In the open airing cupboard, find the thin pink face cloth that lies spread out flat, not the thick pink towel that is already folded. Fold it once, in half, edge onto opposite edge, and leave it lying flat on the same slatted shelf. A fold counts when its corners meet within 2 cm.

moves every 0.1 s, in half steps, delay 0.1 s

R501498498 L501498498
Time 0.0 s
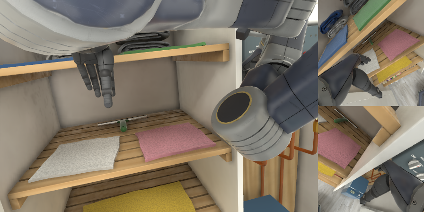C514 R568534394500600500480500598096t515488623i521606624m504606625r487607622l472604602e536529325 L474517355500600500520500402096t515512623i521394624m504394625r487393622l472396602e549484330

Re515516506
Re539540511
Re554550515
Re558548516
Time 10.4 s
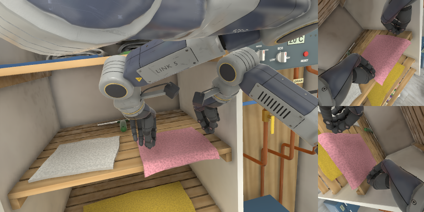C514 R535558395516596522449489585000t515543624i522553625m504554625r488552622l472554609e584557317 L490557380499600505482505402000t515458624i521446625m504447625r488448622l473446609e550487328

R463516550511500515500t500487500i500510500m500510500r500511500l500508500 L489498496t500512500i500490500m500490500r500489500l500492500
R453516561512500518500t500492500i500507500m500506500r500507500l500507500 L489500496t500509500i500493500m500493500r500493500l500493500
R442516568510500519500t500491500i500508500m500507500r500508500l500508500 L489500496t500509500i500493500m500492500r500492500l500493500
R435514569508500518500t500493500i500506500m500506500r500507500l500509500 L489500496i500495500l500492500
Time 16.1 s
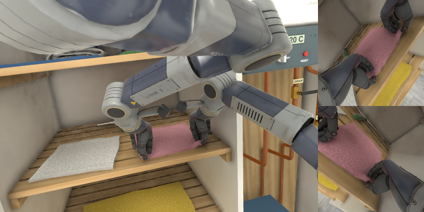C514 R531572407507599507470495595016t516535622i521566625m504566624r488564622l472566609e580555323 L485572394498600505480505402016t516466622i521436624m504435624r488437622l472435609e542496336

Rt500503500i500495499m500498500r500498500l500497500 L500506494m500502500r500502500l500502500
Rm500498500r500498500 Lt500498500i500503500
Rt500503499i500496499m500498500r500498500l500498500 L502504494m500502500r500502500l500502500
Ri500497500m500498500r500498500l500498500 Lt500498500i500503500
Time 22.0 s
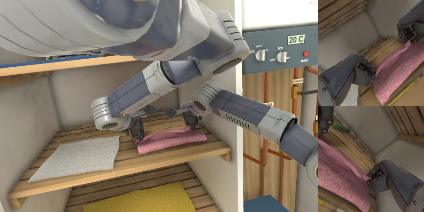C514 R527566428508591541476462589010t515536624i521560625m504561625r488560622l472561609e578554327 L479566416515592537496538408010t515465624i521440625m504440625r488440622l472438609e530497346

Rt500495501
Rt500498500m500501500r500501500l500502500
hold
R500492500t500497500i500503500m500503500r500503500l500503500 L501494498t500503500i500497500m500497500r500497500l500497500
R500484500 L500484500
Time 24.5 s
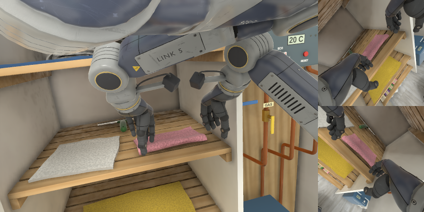C514 R537552378507599507468496595048t515516624i521578625m504579625r488579622l472581609e583557316 L489552369498600504483504402048t515484625i521422626m504422626r488421622l472419609e553483324

hold
hold
hold
hold
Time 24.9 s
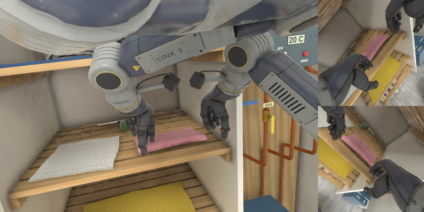C514 R537552378507599507468496595048t515516624i521578625m504579625r488579622l472581609e583557316 L489552368498600504483504402048t515484625i521422626m504422626r488421622l472419609e553483324

hold
hold
hold
hold
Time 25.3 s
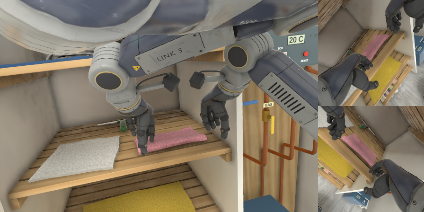C514 R537552378507599507468496595048t515516624i521578625m504579625r488579622l472581609e583557316 L489552369498600504483504402048t515484625i521422626m504422626r488421622l472419609e553483324

hold
hold
hold
hold
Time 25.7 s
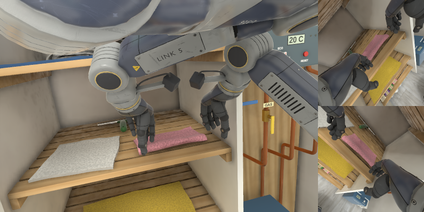C514 R537552378507599507468496595048t515516624i521578625m504579625r488579622l472581609e583557316 L489552369498600504483504402048t515484625i521422626m504422626r488421622l472419609e553483324

done
